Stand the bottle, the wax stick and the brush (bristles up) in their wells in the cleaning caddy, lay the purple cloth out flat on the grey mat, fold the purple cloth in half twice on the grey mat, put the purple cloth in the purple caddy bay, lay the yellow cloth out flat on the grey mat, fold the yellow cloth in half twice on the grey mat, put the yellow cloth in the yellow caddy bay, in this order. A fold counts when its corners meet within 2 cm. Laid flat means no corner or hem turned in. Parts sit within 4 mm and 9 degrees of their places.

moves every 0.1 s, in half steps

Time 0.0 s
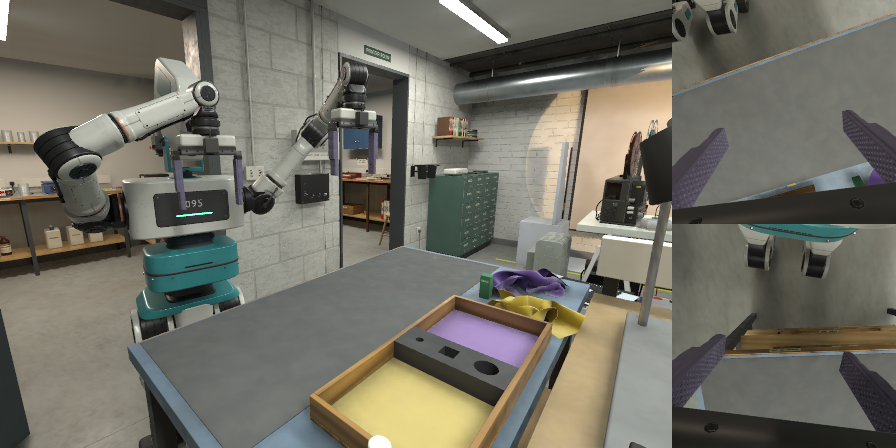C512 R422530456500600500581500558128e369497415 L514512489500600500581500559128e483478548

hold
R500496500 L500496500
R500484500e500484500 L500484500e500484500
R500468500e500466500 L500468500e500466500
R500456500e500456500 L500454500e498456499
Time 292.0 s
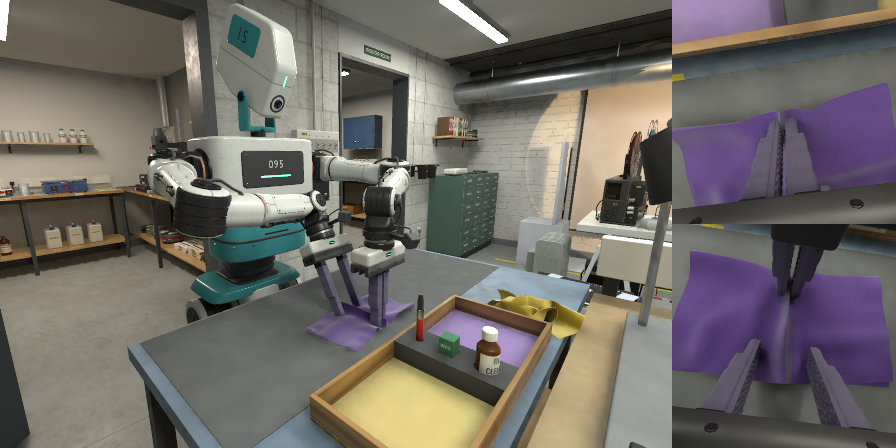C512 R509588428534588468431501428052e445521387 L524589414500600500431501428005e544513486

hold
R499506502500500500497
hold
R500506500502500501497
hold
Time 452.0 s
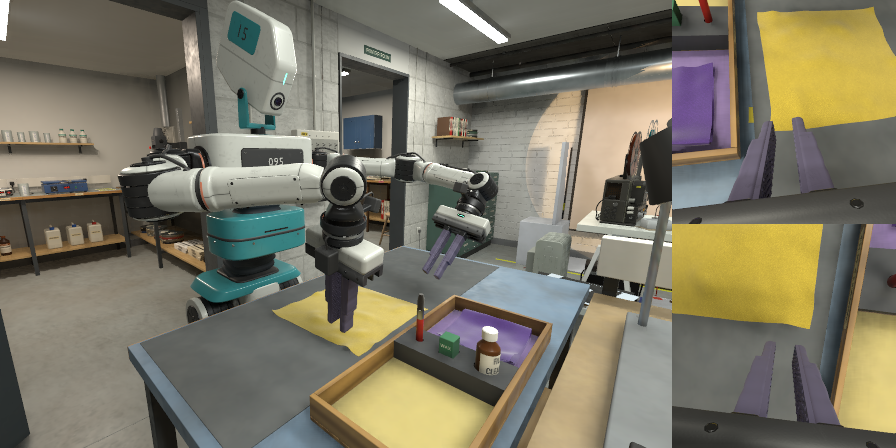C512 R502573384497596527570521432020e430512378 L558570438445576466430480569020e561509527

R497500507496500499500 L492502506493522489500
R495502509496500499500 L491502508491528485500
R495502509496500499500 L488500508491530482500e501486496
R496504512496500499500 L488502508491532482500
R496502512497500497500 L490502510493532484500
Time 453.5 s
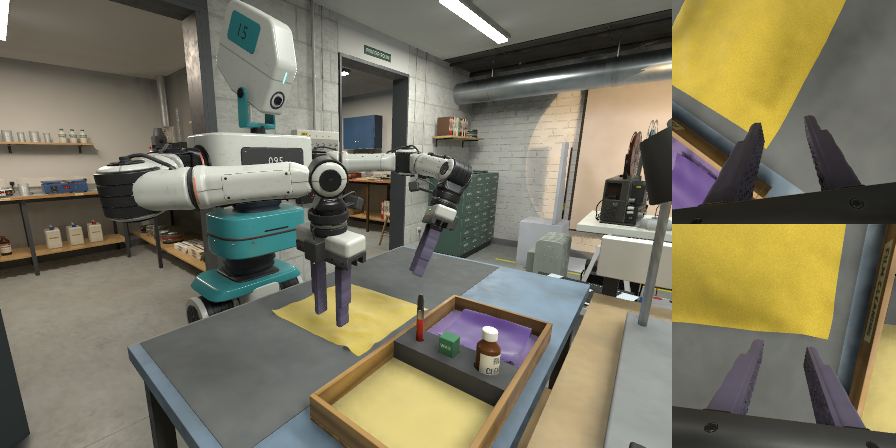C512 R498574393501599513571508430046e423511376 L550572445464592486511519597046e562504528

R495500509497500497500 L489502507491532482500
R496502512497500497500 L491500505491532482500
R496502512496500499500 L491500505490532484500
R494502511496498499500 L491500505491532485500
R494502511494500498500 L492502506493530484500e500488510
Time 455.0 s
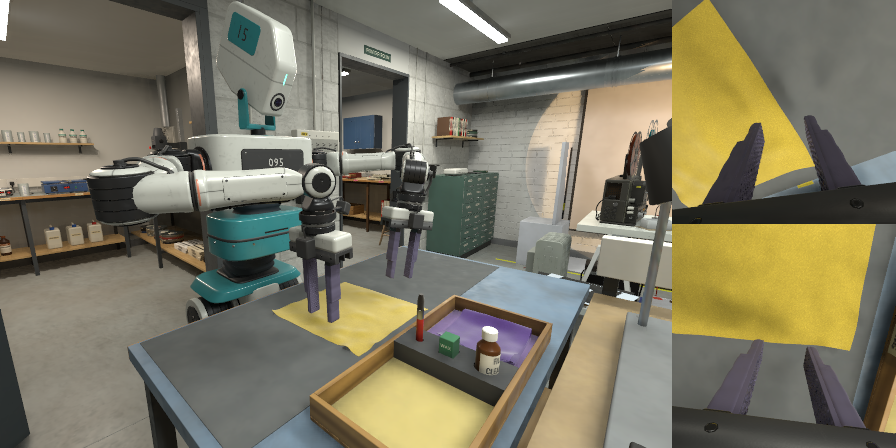C512 R494577401503600504572501430046e421513375 L541576449486599490590517541046e562502529

R494510511e500496500 L486510504499536494500
R494510511499500502500 L486512504501536496500
R494508511 L487512503501536496500
R494510511499500502500 L487512503499536494500
R494510511 L487512503499536494500
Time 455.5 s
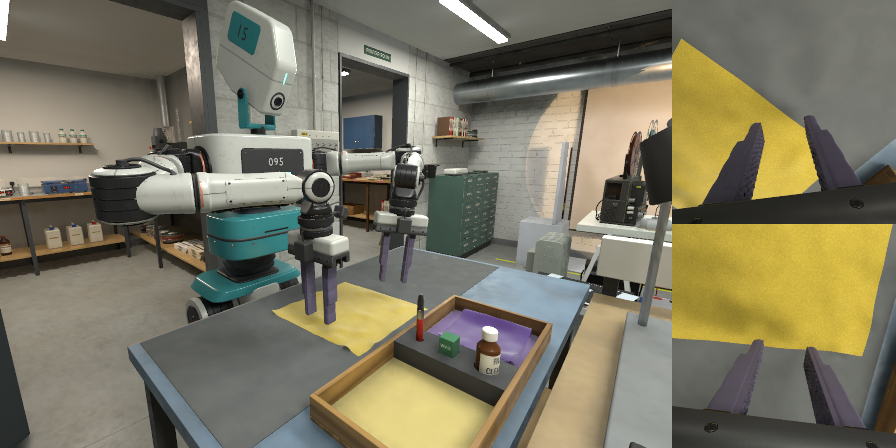C512 R492580404502600503572501430046e421513375 L538579450489599495599512507046e561502526

R494508511 L486512504501536496500
R495508509499500502500 L486510504501536496500
R495510509 L487510503501536493500
R496510512 L489510501501536493500
R494510511499500502500 L486510501499536494500
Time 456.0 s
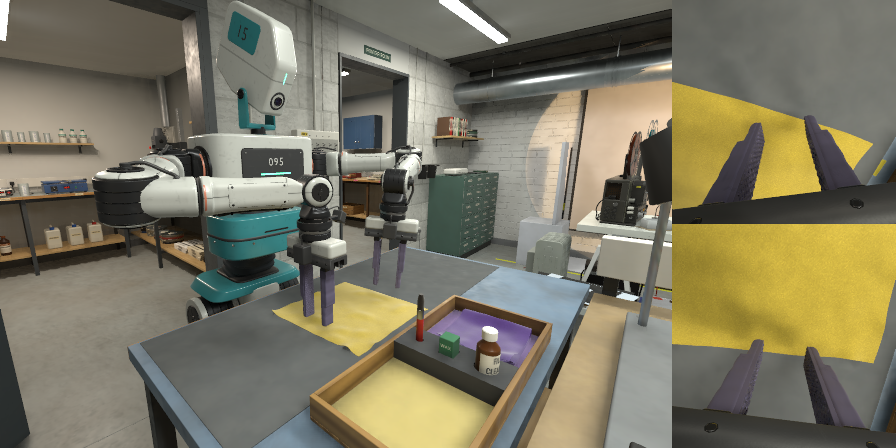C512 R491583407501600502572501430046e422514375 L534582451494600499595506469046e561504522

R495510509 L487510503499536494500e498498490
R495510509 L487512503499536494500
R495508509499500502500 L486512501501536496500
R495506509 L487510503501532496500
R497506507 L490508502500528497500
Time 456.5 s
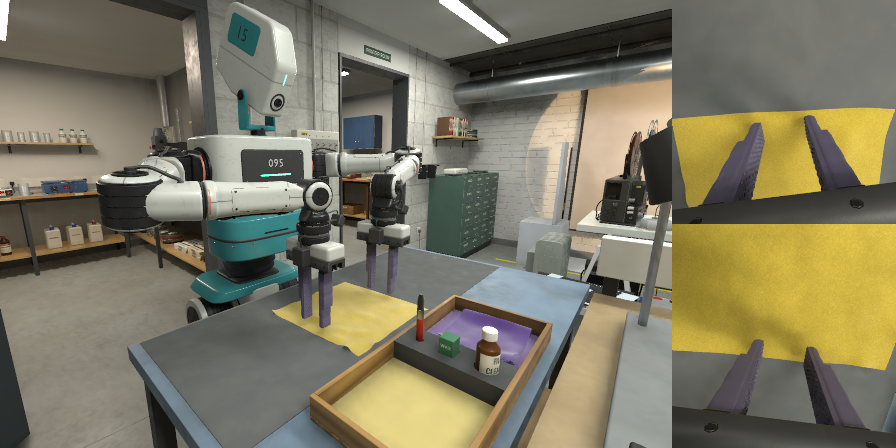C512 R490585410500600501572501430046e423515376 L530585451498600500581502441046e560504519

R496504505 L492504501500520497500
R497502503 L496502499500512497500
L498502499
hold
L500500500
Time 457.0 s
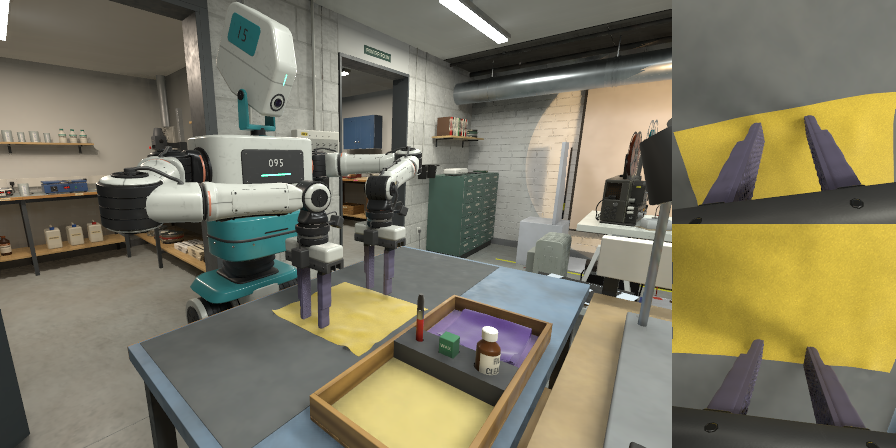C512 R489586411500600501572501430046e423516376 L529586451500600500572500431046e560504518

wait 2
R501504498 L500504500
R501508498 L501508498
R500510500 L501510498
R501512498 L500510500
R501512498 L500512500
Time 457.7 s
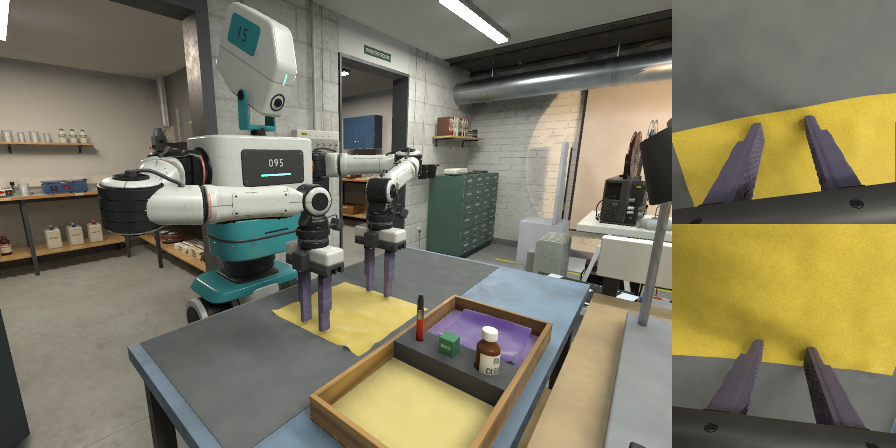C512 R489587411500600501572501430046e423517376 L529587451500600500572500431046e560505518

R500510500 L501510498
R500508500 L501508498
R500506500 L500506500
R500506500 L502506501e500496500
R500500500 L500500500
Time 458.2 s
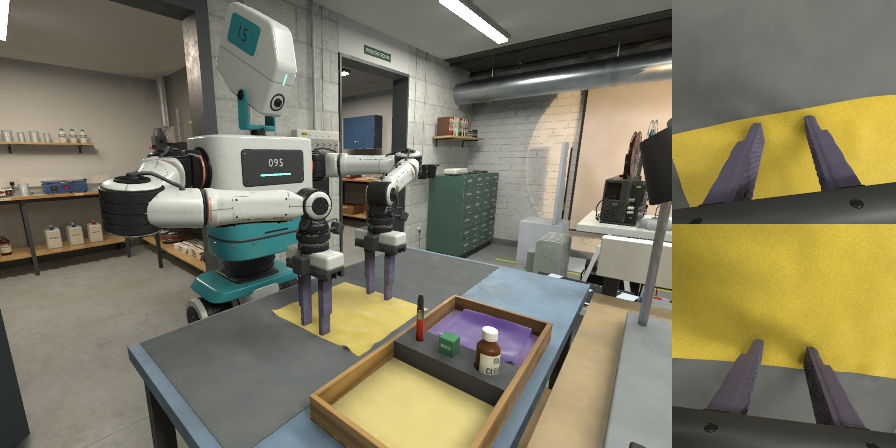C512 R489590410500600501572501430046e423517376 L529589451500600500572500431046e560506517

L500500500
hold
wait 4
R500502500 L502502501
R500504500 L502504501
R500506500 L500506500
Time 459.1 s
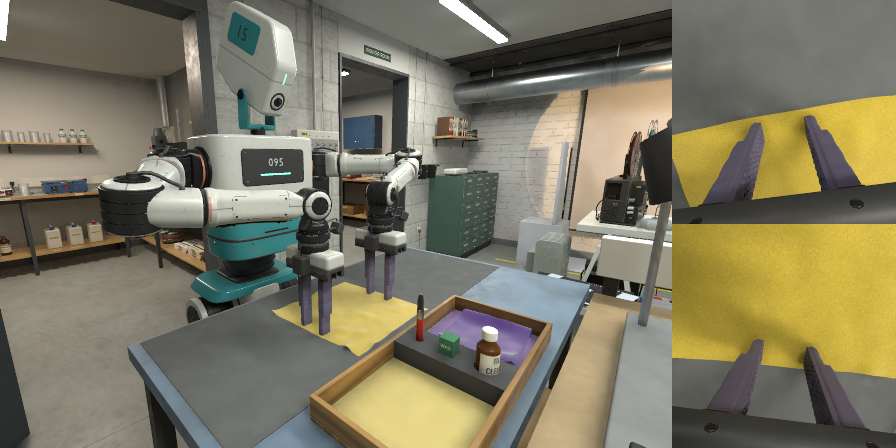C512 R489590410500600501572501430046e423517376 L529589451500600500572500431046e560505517

R500508500499500502500
hold
R500506500500500500500
hold
hold
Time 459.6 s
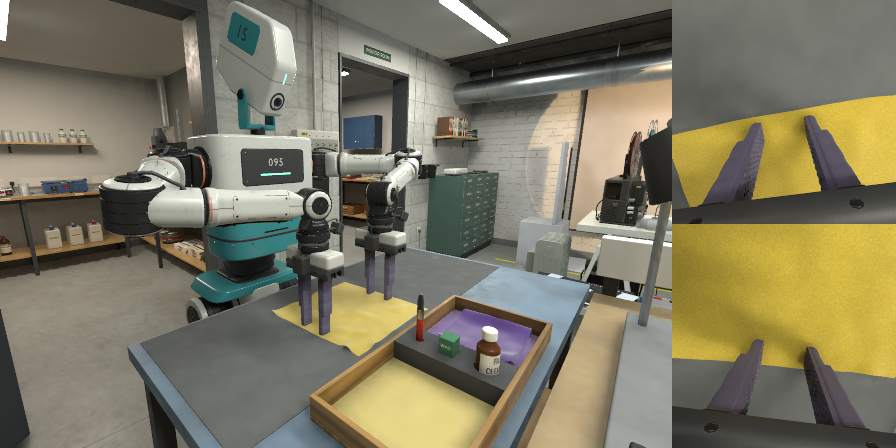C512 R489590410500600500572500430046e423517376 L529589451500600500572500431046e560506517

R500506500500500500497 L500506500500500500497
hold
hold
R500506500500500500496 L500506500500500500508
hold
R500506500500500500497 L500504500500500500497
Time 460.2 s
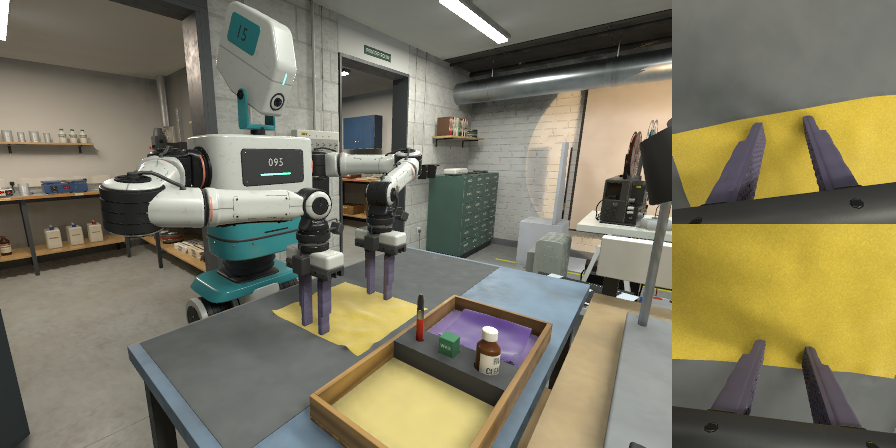C512 R489590411500600500572500430039e423517376 L529589451500600500572500431043e560506517

hold
R498506499500500500497
L501506498500500500496
R500504500500500500497
R500506500 L502506501500500500497
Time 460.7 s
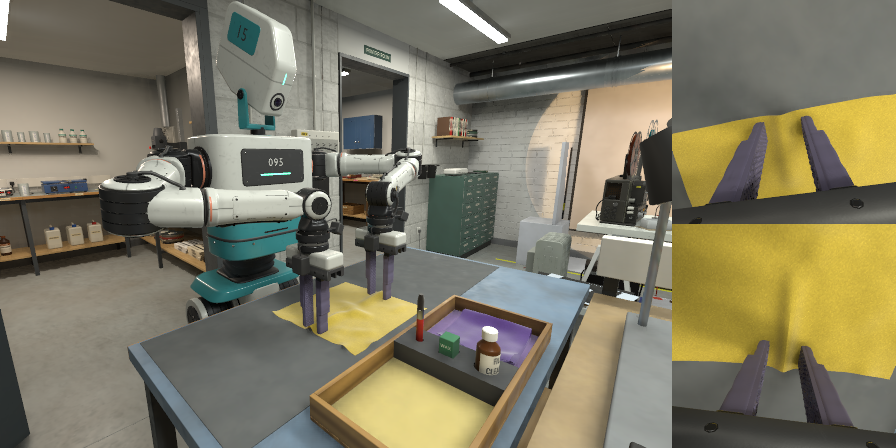C512 R489590411500600500572500430034e423517376 L529589451500600500572500431039e560506517

R500506500500500500497
L500506500500500500497
R500506500500500500497
L500504500500500500497
R500506497500500500497
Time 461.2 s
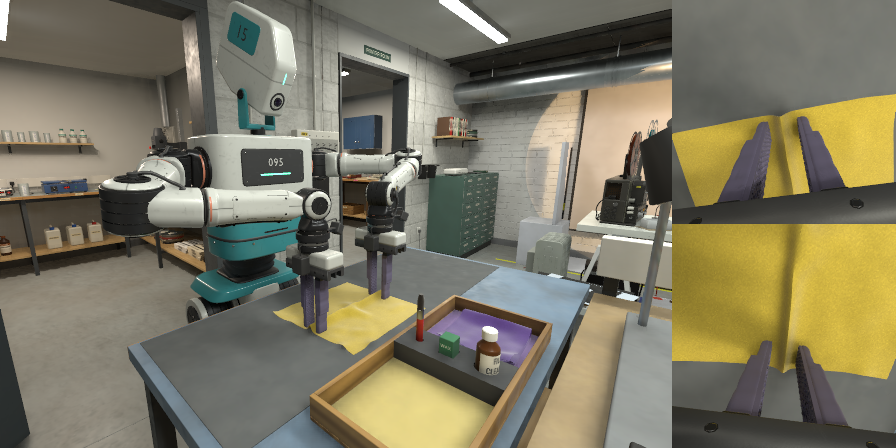C512 R489590411500600500572500430025e423517376 L529589451500600500572500431030e560506517

L503506500500500500497
R500506500500500500497
L500506500500500500497
R500506500500500500497
L500506500500500500497
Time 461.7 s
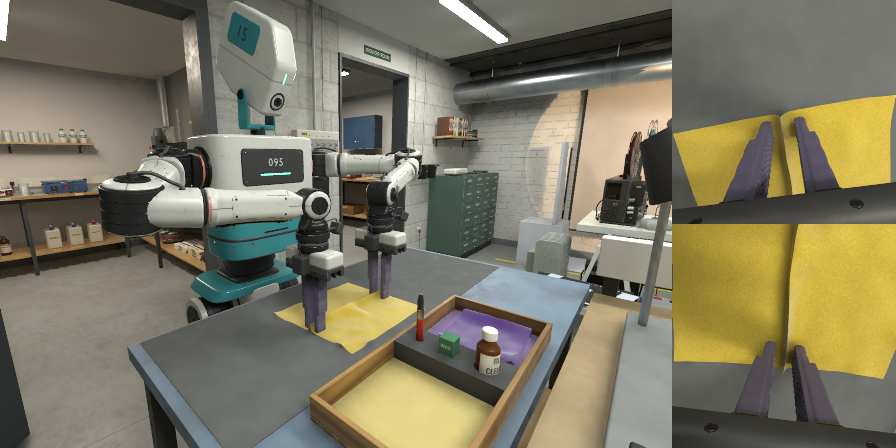C512 R489590411500600500572500430019e423517376 L529589451500600500572500431022e560506517

R501506498500500500497
L502506501500500500497
R498506499500500500497
L501506498500500500497
R500506500499500502497
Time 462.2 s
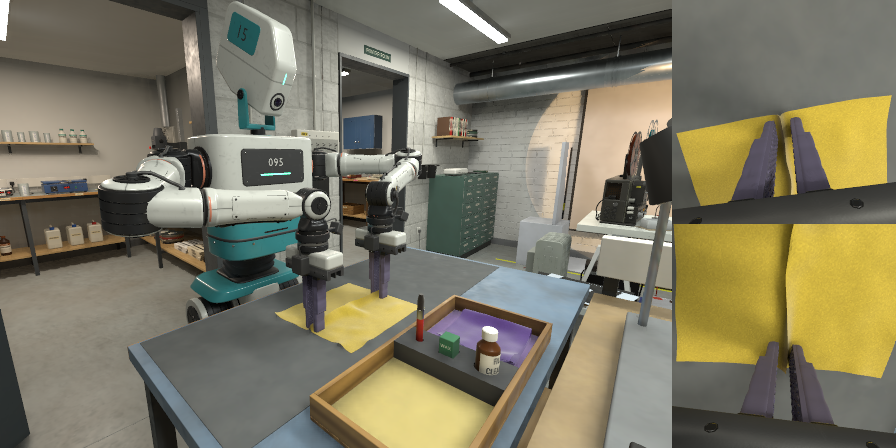C512 R489590411500600500572500430011e422517376 L529589451500600500572500431016e560506517

L500504500500500500497
R501506498500500500497
L502506501500500500497
R498506499502500501497
L500506500500500500497
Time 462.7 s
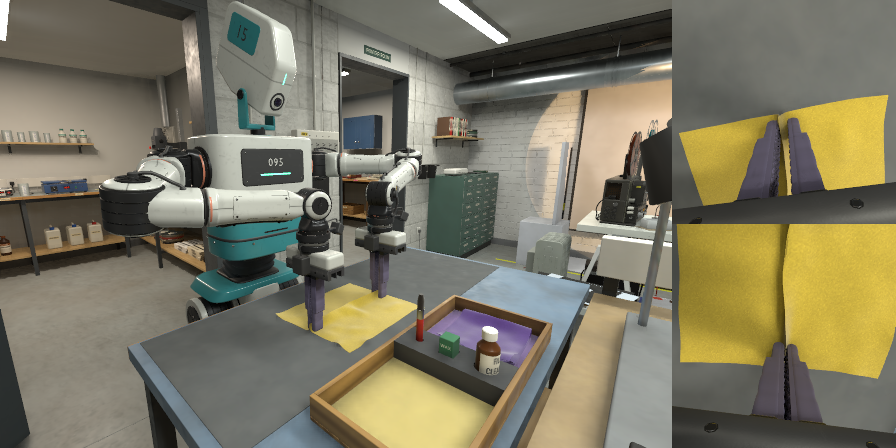C512 R489590411500600500572500430002e423517376 L529589451500600500572500431005e560506518

hold
L500506500500500500497
hold
R500506500500500500508
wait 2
L501504498502500501508
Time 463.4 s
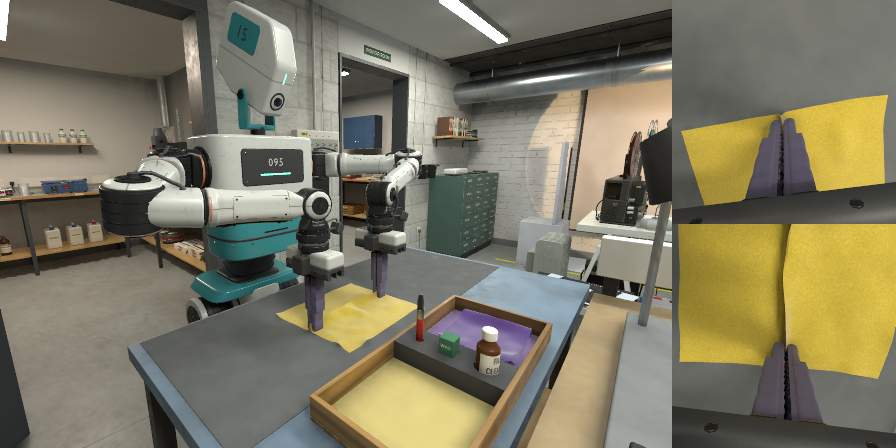C512 R489590411500600500572500430002e423517376 L529589451500600500572500431002e560506518

hold
L500506500500500500500
hold
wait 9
R500502500500500500504 L503502500500500500504
R500498500 L503496500
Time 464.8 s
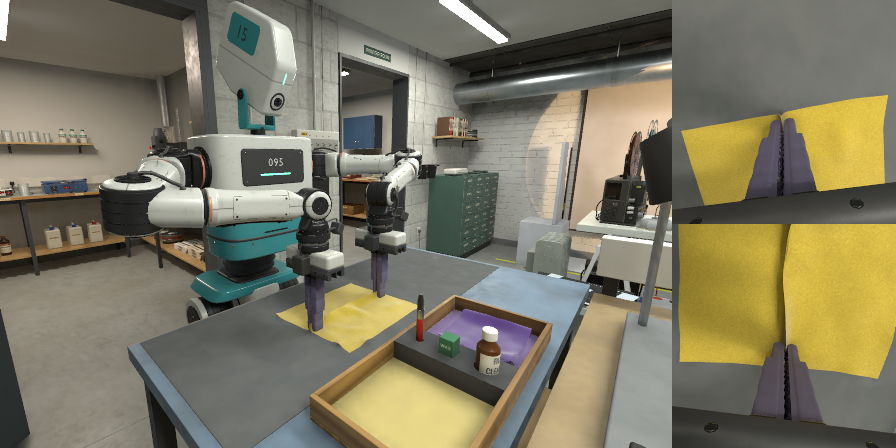C512 R489590411500600500572500430002e423517376 L529589451500600500572500431002e560506518

R500488500 L502488501
R500478500 L499478502
R499468502 L497470503
R499462502 L497464503
R496458505 L496458505
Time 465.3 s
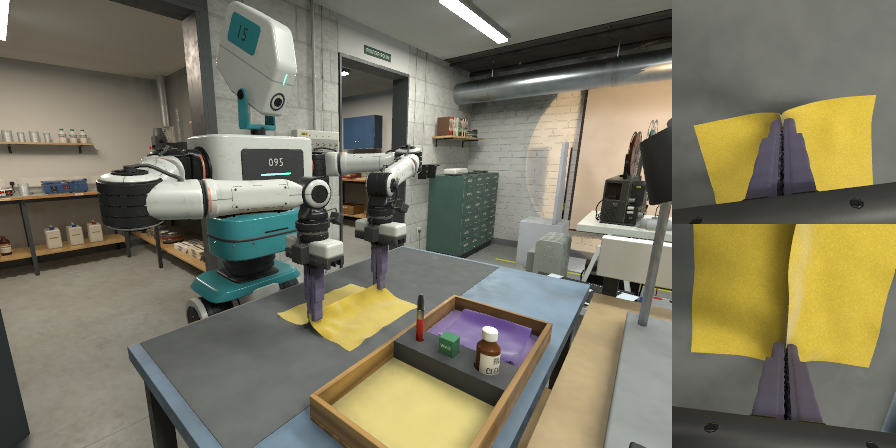C512 R489583411500600500572500430002e423514376 L529583451500600500572500431002e560503519

R492456506 L495456506
R491452508 L491454508
R488452511 L490452510
R486456514 L487456513
R485458516 L485460516
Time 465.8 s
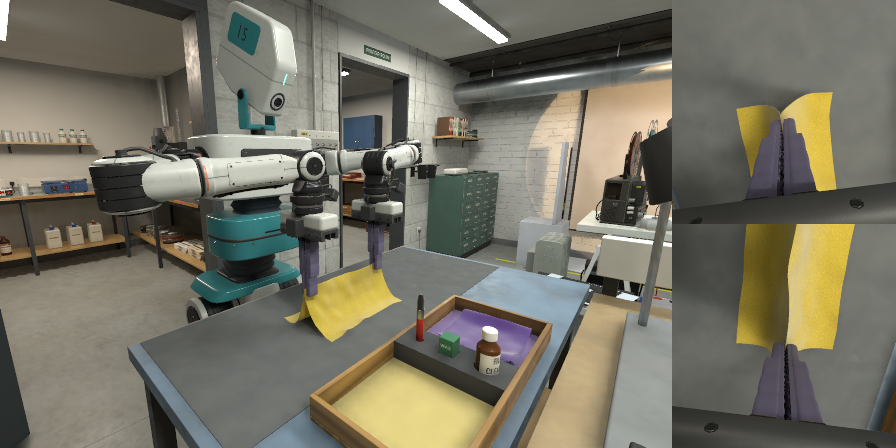C512 R487571413500600500572500430002e422508375 L527571453500600500572500431002e560497521

R482462516 L482464519
R480468518 L478468521e498478509
R478472521 L477472522
R477476522 L477476522
R480480522 L478480521
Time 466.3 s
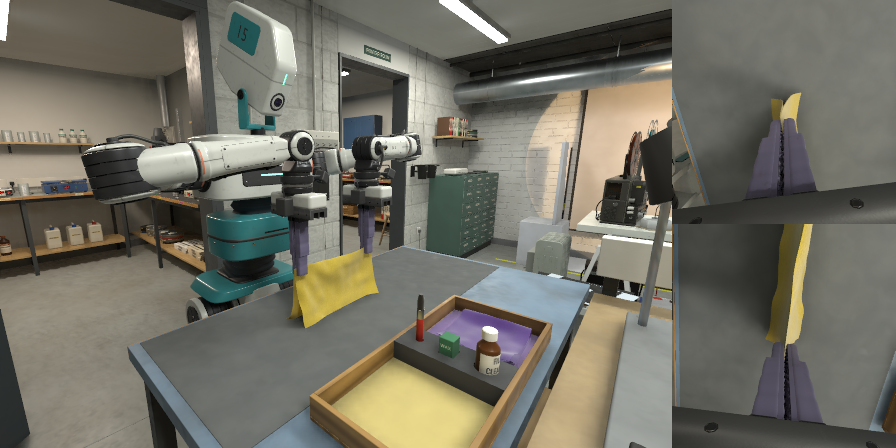C512 R481562418500600500572500430002e421504375 L521562459500600500572500431002e560492524

R482486519 L482486519
R485492516 L485492516
R488498511 L488498511
R495504503 L496504502
R504506495 L503506493
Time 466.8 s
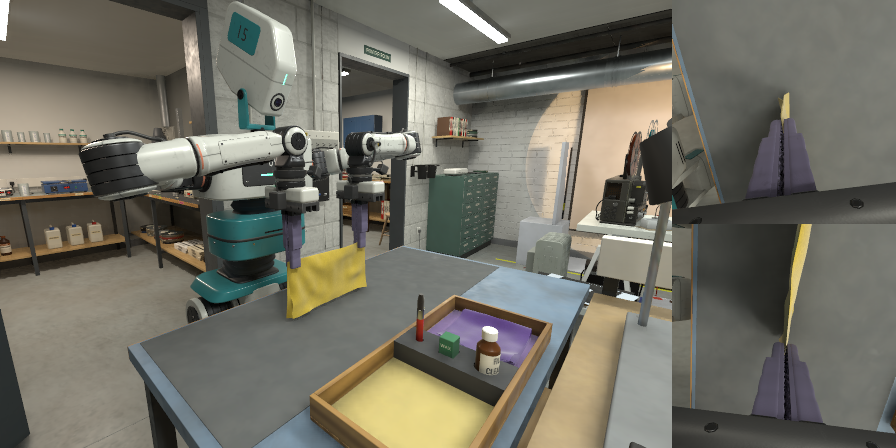C512 R477559422500600500572500431002e420503375 L517559463500600500572500431002e560491525

R513510487 L511508486
R521512481 L518510481
R523512478500500500500 L523512478502500501500
R525512476502500501500 L525512476
R526512475 L525512476
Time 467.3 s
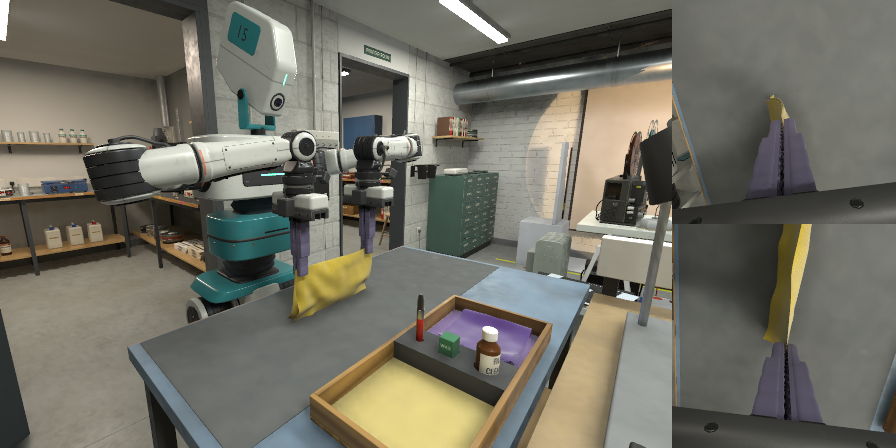C512 R481562418499600501572501430002e421505375 L522562459499600501572502431002e560493522

R525512476 L523512478500500500500
R525510476500500500500 L525512476502500501500e498502490
R525510476502500501500e510500503 L525510476
R520508478 L520508478
R515508484500500500500 L517508483500500500500
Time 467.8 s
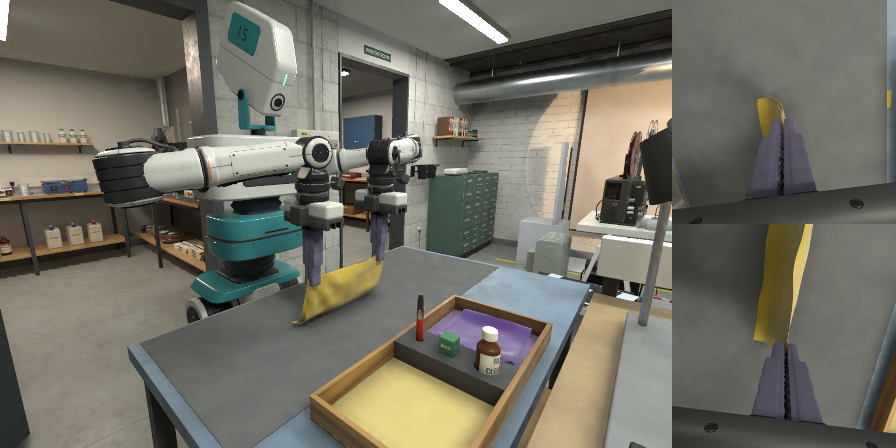C512 R489565411498600502572503430002e424506376 L529565451498600502572503431002e559494519

R509508489 L512506489
R508502494 L508502494
L503500497500500500500
R500500500 L501500498
hold
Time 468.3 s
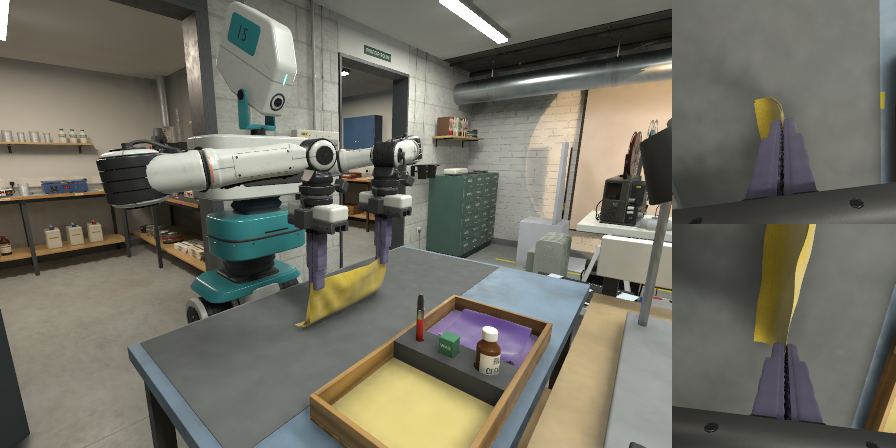C512 R490566409497600502572503431002e425506376 L530566450498600503572503431002e559495518

hold
R500500500502500501500
hold
hold
R503504497 L503504497500500503500
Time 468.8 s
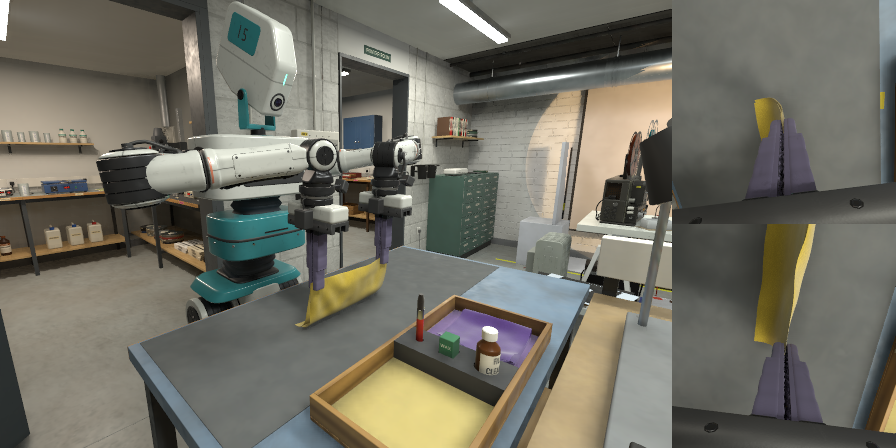C512 R490566409497600503572504431002e425507376 L531566450498600503572503431002e559495518

R508508494502500501500 L508508494502500504500
R513516487503500505500 L513514487505500504500
R518520481505500507500 L517522483506500505500
R520524478506500505500 L521526481506500505500
R520526478508500506500 L522524479505500507500
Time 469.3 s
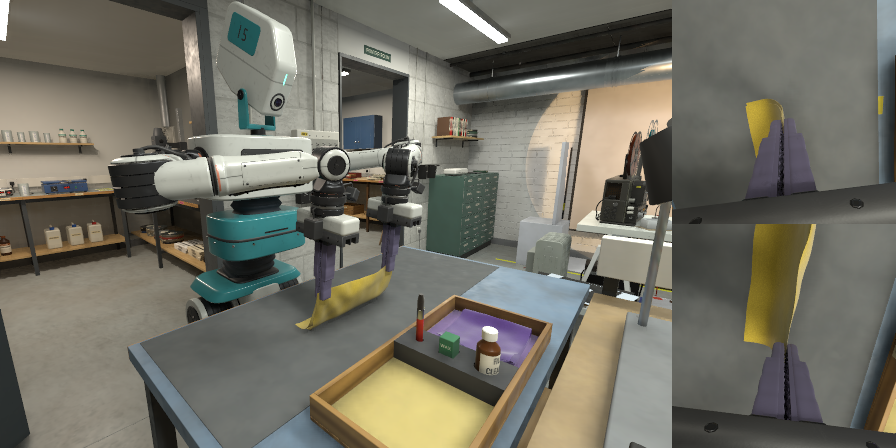C512 R494570406493600506572509431002e428509377 L534570446494600507572509431002e558498514

R521526481508500506500 L520524478506500508500
R520526482505500507500 L522526479508500506500
R517528483505500507500 L520530482506500505500
R517528483506500505500 L518528484505500507500
R517528483506500505500 L517528485505500507500
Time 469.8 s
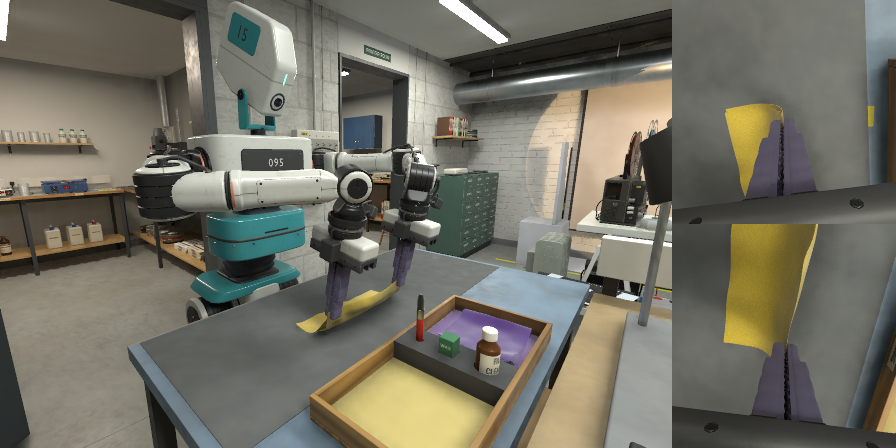C512 R499578400486598514570520432002e435513380 L540578441486598514571520432002e556504506

R515528484505500507500 L515526484506500505500
R513524487503500505500 L513526487505500504500
R510522490503500503500 L510522490503500503500
R506520492 L508520494
R504518495 L505516494500500500500
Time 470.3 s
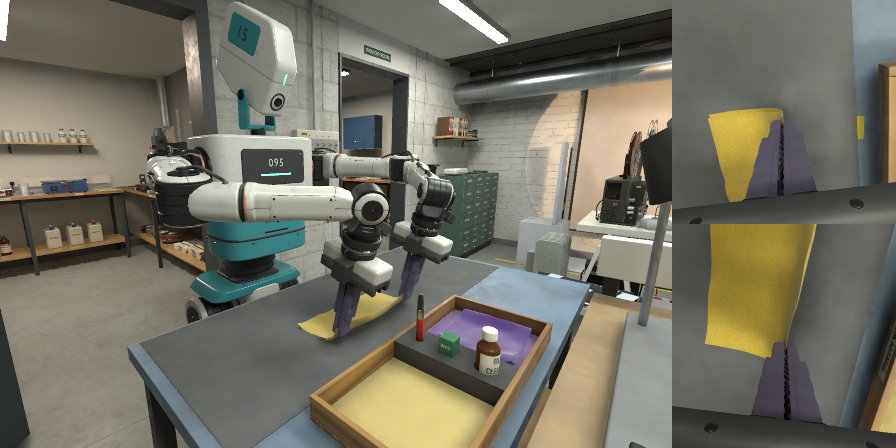C512 R502584397482597518569526433002e440516383 L543584438482597518570525433002e553509500

R504512495500502500500 L504512495
R503506497502500501500 L503508497502500501500
R503502500
hold
R500500500
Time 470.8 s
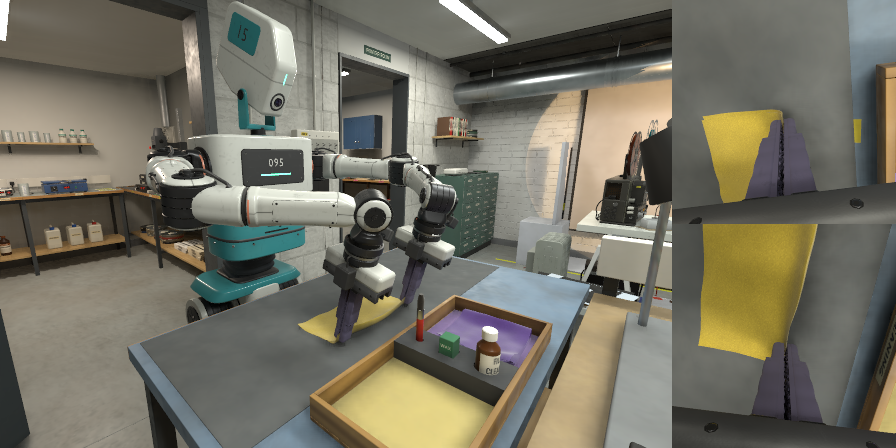C512 R503586396481597518569526433002e441517384 L544586437481597518570526433002e552510499

hold
R500500500500502500518 L500500500500500500518
hold
hold
hold
hold
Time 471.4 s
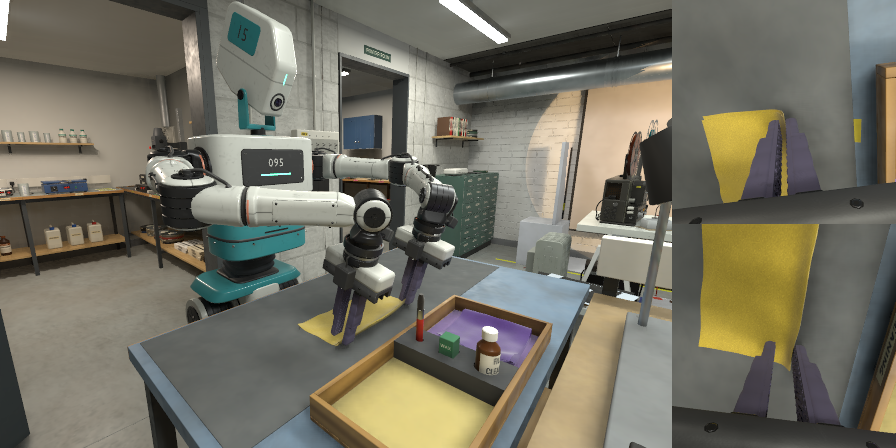C512 R503586396481597518569526432020e441517384 L544586437481597518570526433017e552510499

hold
hold
R503500500
L503500500
R503498497 L505498497
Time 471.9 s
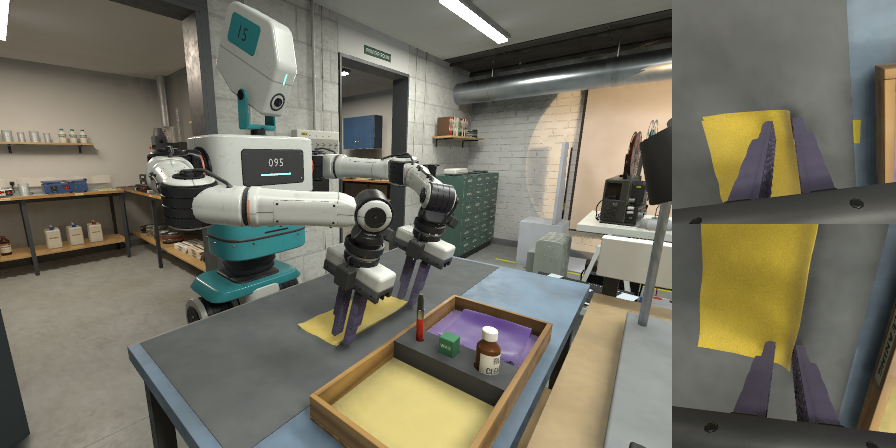C512 R504586396481597518569526432020e441517384 L544586437481597518570526433020e552510499

R503496493 L507498495
R507494488 L509496492
R510492485 L513494490
R511492483 L517490488
R511492483 L519488490
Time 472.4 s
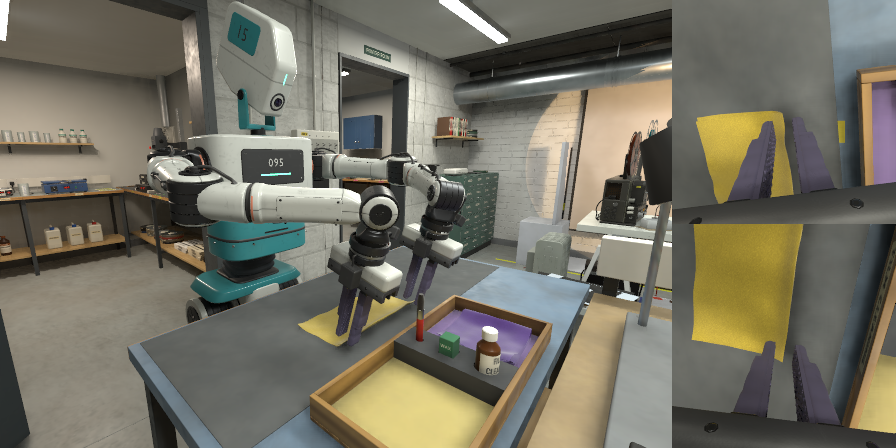C512 R506585392481596519569526432020e443516386 L548584434481596518570526433020e551510496

R507486485497498497500 L516484493497500497500
R499478489495498496500 L514478496495500496500e505480509
R489472494494500495500 L510472503495500493500
R486468499492500494500 L508466506494500492500
R484466500494500492500 L506466508492500491500
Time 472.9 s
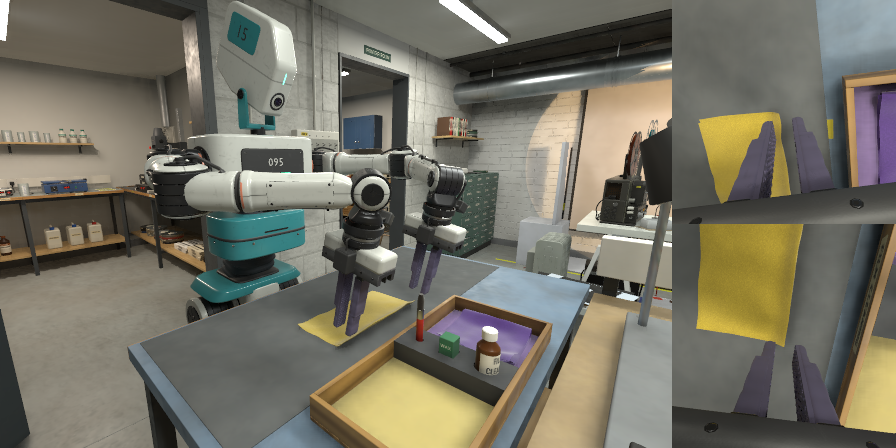C512 R504578391486598513571519432020e440512383 L551577434486598513571519432020e553505499

R487468500494500492500 L505468507492500494500
R490478500494500495500 L503478505495500496500
R494488501 L503488503497500497500
R497494500500500500500 L502496501
hold
